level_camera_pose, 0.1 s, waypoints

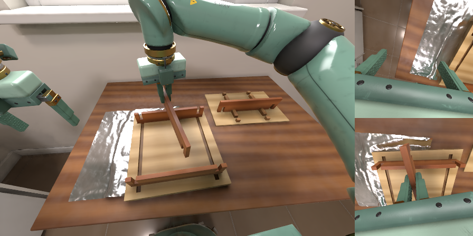R -38 244 287, 0 100 1, 94 0 33, 10. L -318 229 176, 0 100 0, 99 0 14, 110. Base. Head -10 50. Camera 375, 0 77 64, 100 0 0
R491561322500600501594500533010 L421557294500600500599500514110 B500500500 E500500

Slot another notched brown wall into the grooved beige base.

R481561314500600500599500515000 L421557294501600500599499514110 E501500
